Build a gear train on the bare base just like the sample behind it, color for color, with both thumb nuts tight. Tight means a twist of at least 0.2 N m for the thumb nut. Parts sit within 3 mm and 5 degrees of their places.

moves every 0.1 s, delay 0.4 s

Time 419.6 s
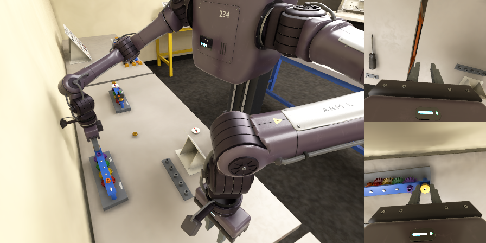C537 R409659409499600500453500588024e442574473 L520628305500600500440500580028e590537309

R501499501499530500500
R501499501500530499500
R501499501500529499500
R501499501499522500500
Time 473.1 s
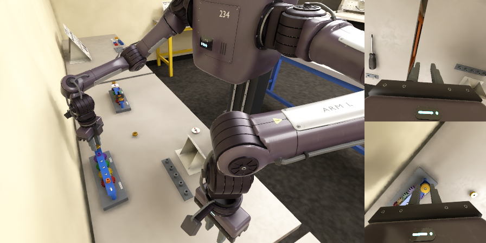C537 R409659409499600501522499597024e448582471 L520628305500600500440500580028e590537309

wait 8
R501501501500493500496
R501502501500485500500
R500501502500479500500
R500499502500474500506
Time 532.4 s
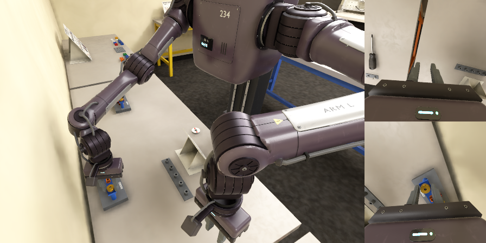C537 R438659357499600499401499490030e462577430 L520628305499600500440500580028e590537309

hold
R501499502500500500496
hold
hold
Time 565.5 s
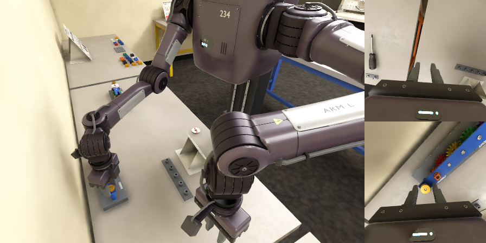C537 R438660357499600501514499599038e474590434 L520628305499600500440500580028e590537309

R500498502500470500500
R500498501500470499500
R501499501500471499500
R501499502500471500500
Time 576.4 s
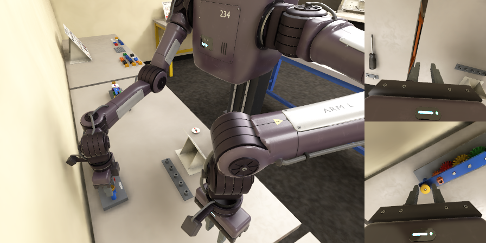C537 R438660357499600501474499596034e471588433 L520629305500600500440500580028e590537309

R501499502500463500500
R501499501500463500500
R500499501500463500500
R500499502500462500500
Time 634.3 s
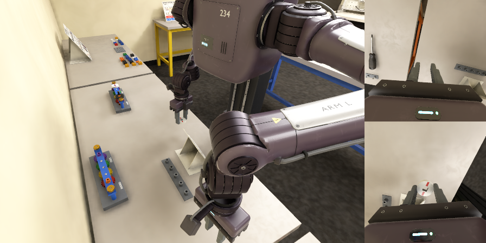C537 R499656453500600500569500572043e534573531 L520628305500600500440500580028e590537309

R461496483500498501500
R463497480500497501500
R465498476500497500500
R466499472499497500500
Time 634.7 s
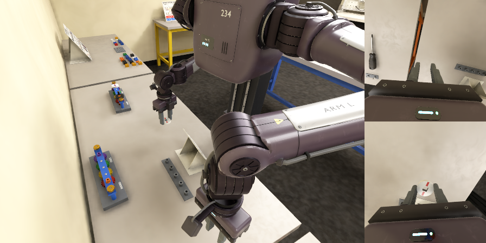C537 R479653448500600500568500574043e544587509 L520629305499600500440500580028e590537309

R467500470499497501500
R469501470500497501500
R469500470500496500500
R469499470499497500500
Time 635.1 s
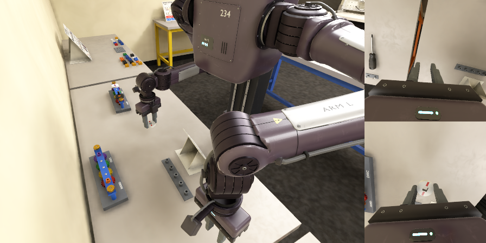C537 R460652437500600500564500577043e528603493 L520628305499600500440500580028e590537309

R469499470499497500500
R469500470500496501500
R468501470500497501500
R467502473499498500500
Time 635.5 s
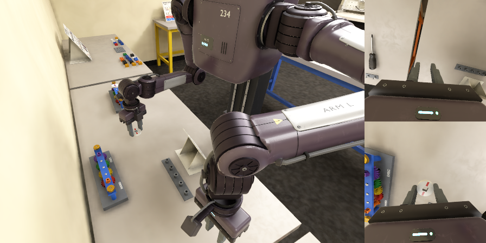C537 R448653425500600501560499580043e516608484 L520628305500600500440500580028e590537309

R468503478
R471503483
R475502487
R480502491
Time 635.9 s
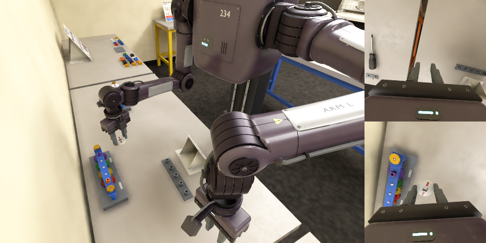C537 R431653409500600501556499583043e497608466 L520628305499600500440500580028e590537309

R485502494500499501500
R490501496
R495500498
R498500500
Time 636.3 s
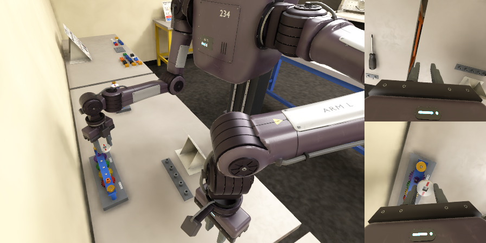C537 R419655401500600500556500583043e488605458 L520628305500600500440500580028e590537309

hold
hold
hold
hold
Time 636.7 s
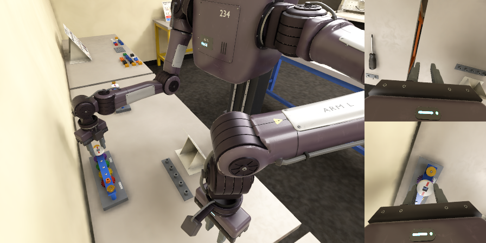C537 R415656399500600501555500584043e486604456 L520628305499600500440500580028e590537309

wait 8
R500501502500501500500
R500502502
R500502501
R500502501
hold
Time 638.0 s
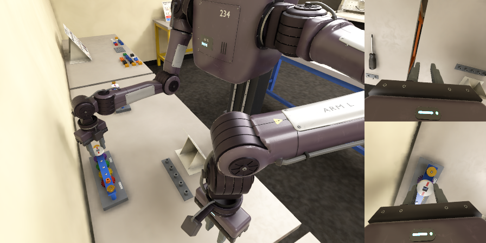C537 R414656399500600501555500583043e486604456 L520628305499600500440500580028e590537309

R501501502
R501501502
R500501501
R500501501
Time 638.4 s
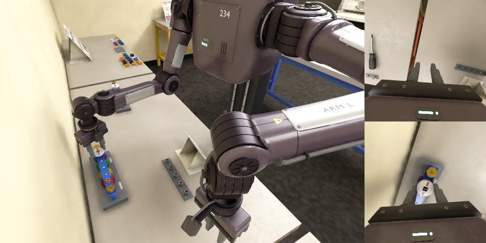C537 R414657399500600501556500583043e485604456 L520628305499600500440500580028e590537309

R501501501
R501501501
R500501501
R500501502
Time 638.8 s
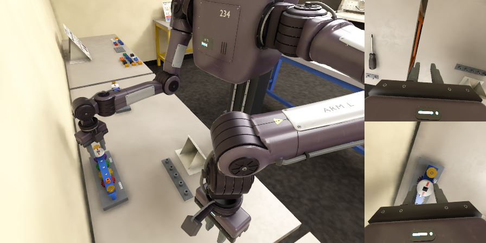C537 R414658399500600501556500583043e485604456 L520628305499600500440500580028e590537309

R500501502
R501501501
R501501501
R500501502
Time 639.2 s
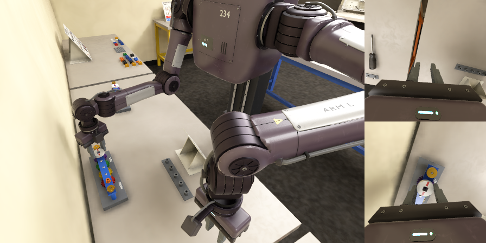C537 R414658399500600501556500583043e486604456 L520628305499600500440500580028e590537309

R500501502
R500501501
R501501501
R500501501
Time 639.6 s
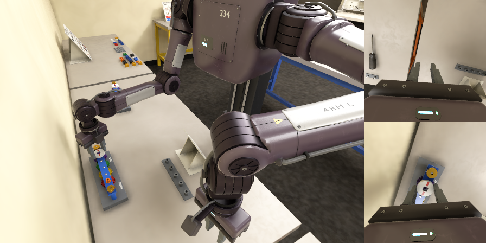C537 R414659399500600501556500583043e486604456 L520628305499600500440500580028e590537309

R500501501
R500501501
hold
R501501502
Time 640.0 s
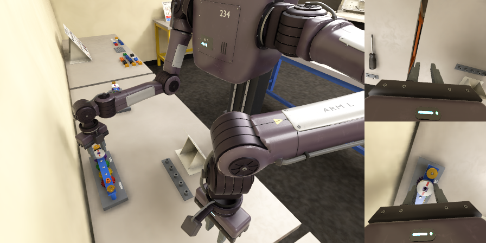C537 R414660399500600501556500583043e486604456 L520628305499600500440500580028e590537309

R500502502
hold
R500499501
hold
hold
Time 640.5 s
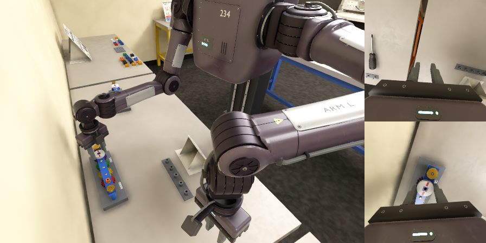C537 R414660399500600500556500583043e486604456 L520628305499600500440500580028e590537309

hold
R501500502
hold
hold
R500500501500501500514
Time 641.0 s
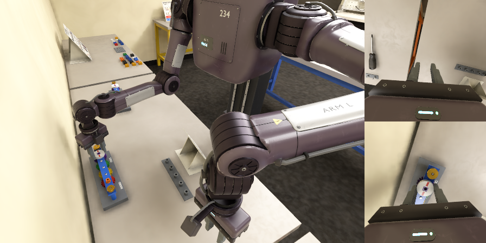C537 R414660399500600501556500583043e486604456 L520629305500600500440500580028e590537309

R500500501500501500512
hold
hold
hold
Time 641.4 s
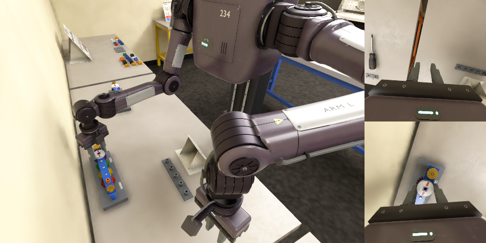C537 R414660399499600500556500583043e486604456 L520628305499600500440500580028e590537309

hold
hold
R501499502
hold
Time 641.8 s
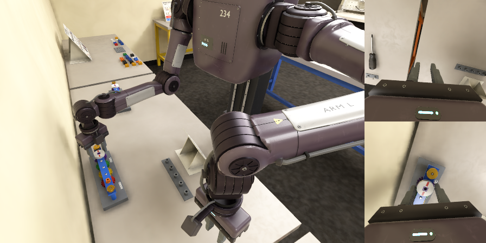C537 R414660399500600501556500583055e486604456 L520628305499600500440500580028e590537309

hold
hold
R500495501
R500489501
R501484502
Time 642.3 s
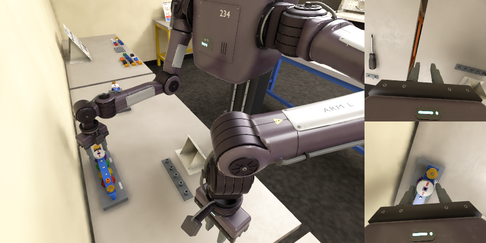C537 R414660399499600501556500583055e486604456 L520628305499600500440500580028e590537309

R501480504
R499479512499499500500
R498480521
R497484532500499499500
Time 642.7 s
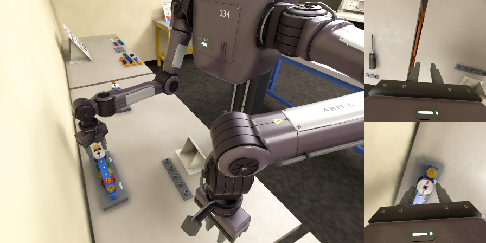C537 R414657399499600501556500583055e486604456 L520628305500600500440500580028e590537309

R495488540
R494491542500499500500
R494491542500498500500
R495490541
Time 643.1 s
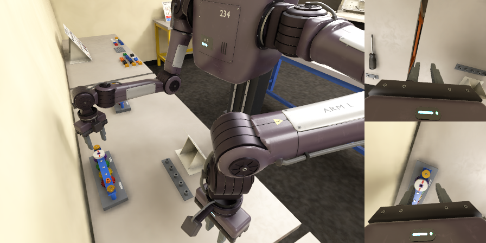C537 R414648406499600500555501583055e487605459 L520628305499600500440500580028e590537309

R496489540500499500500
R496491537
R496492533501499500500
R497494528
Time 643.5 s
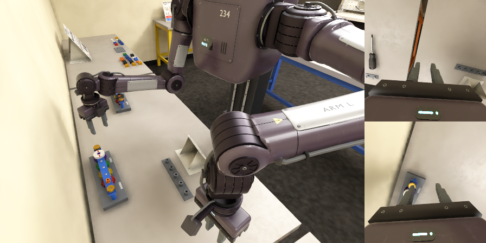C537 R411643426500600499554501584055e491607466 L520628305499600500440500580028e590537309

R497495522500499499500
R498496516
R498497512
R499498507
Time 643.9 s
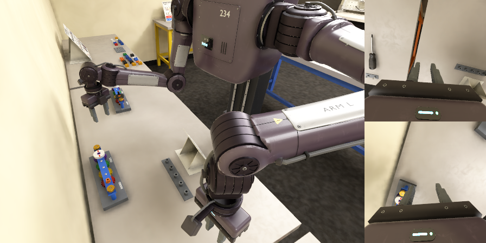C537 R410640440500600500552500585055e493608468 L520628305499600500440500580028e590537309

hold
R501499501
hold
hold
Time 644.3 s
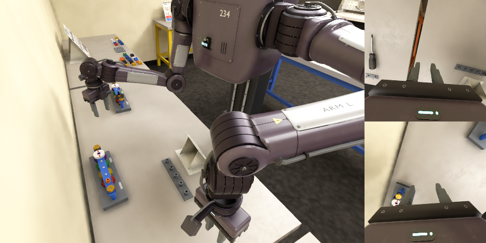C537 R409639446501600500552500586055e493608469 L520628305500600500440500580028e590537309

hold
B500500495
B500500481
B500500463
B500500452
B500500451
B500500460
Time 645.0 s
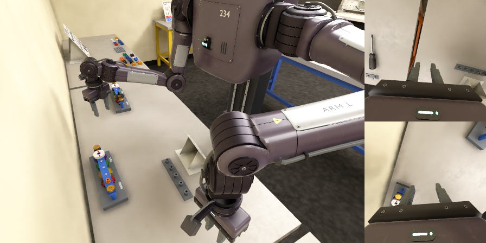C537 R409638447500600500552500585055e493608470 L519628305499600500440500580028e589537309

B500500478
hold
hold
hold
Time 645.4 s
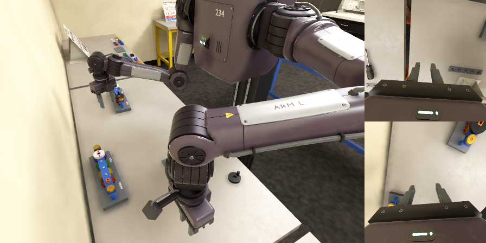C537 R411639466501600500563500578055e498608477 L502628311500600500452500587028e572537305

hold
hold
hold
hold
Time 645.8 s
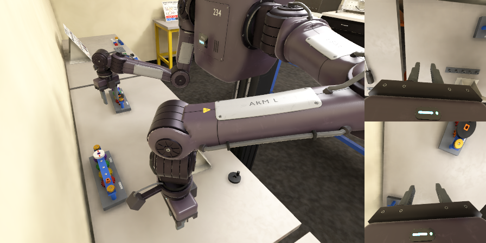C537 R413638471500600500566500575055e499608479 L498628313500600500455500589028e567537305

hold
hold
L502500502500502500500
L504501504500504500505
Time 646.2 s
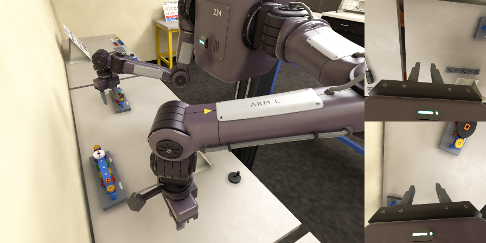C537 R412639471500600500566500575055e499608479 L497628313500600500455500589028e567537305

L507503507500506500500
L508504508500508500503
L510505510500511500500
L512506511500513500505
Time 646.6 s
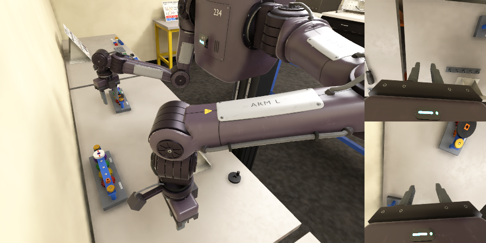C537 R412638471500600500566500575055e499608479 L498629313500600500458500591028e568537305

L514507513500515500500
L516508514500516500500
L516509515500517500500
L516509515500517500504
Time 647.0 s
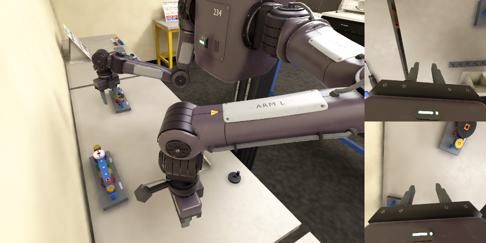C537 R412638471500600500566500575055e499608479 L502631317500600500473500596033e571537305

L516509515500517500500
L517509515500517500500
L516509515500517500500
L516509515500517500504
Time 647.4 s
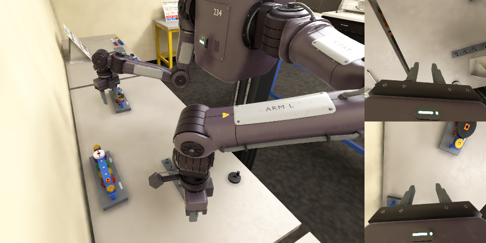C537 R412638471500600500566500575055e499608479 L509636323500600500499500600038e575538306

L516509515500518500500
L516509515500518500500
L516508515500517501500
L516508515500517501504
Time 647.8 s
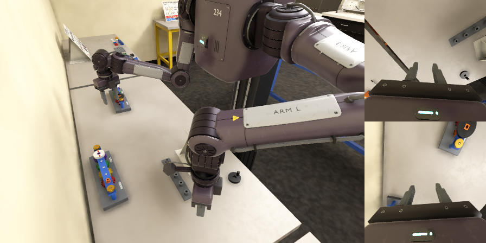C537 R412638471500600500566500575055e499608479 L516640329500600500525500597042e579539306

L516509515500517500500
L516509515500517500503
L516509515500517500500
L516509515499517500500
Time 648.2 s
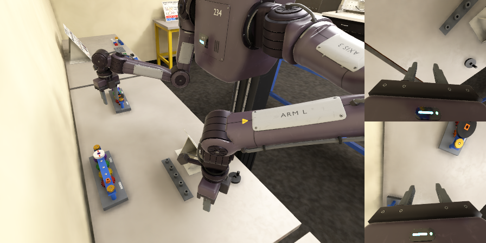C537 R412638471500600500566500575055e499608479 L523644336500600501551500586046e583540307

L515508515499517500500
L516508516500517500504
L516508517500517500500
L516509517500517500500
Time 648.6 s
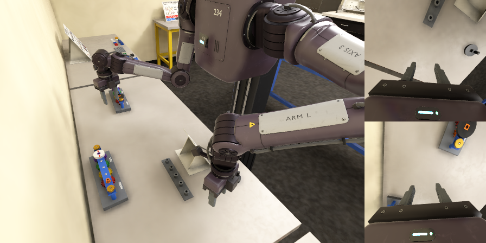C537 R412639471500600500566500575055e499608479 L530649342500600500572500570049e585541308

L516509518500518500500e497501499
L516509520500518500504
L515509522500517500500
L516510525500517500500
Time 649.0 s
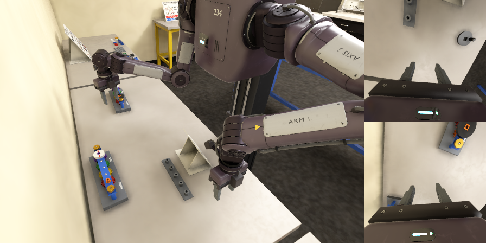C537 R412638471500600500566500575055e499608479 L537653349500600500588500548053e586542308

L515509527500517500500
L515509529500517500505e492516500
L516509531500517500500e494519502
L516508532500517501500e491519502
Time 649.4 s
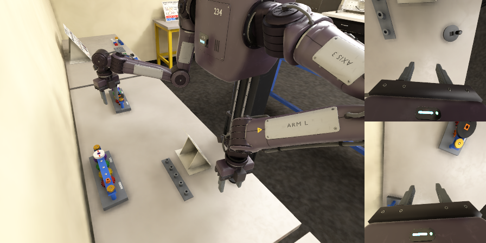C537 R412639471500600500566500575055e499607479 L544657358500600500598500522057e583544308

L514507529500515501500e488518502
L512507525500513500500e490518503
L509508521501511500500e491516504
L507508516501509500505e494514504
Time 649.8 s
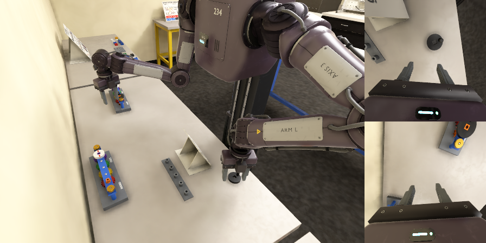C537 R412638471500600500566500575055e499607479 L550661370501600500600499499062e580550308

L505509510500505500500e498511504
L502509504e500508503
L501506501
L501502501500500500497
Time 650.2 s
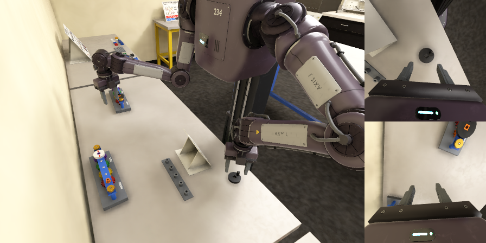C537 R412639471501600500566500575055e499608479 L555665381500600500598500478062e575560310

hold
hold
hold
hold
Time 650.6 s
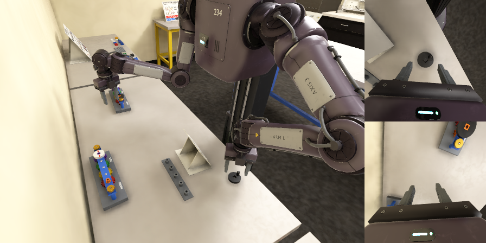C537 R412639471500600500566500575055e499608479 L555668382500600500597499477067e575562311

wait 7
L501500500
hold
L501500500
hold
hold
L501504501
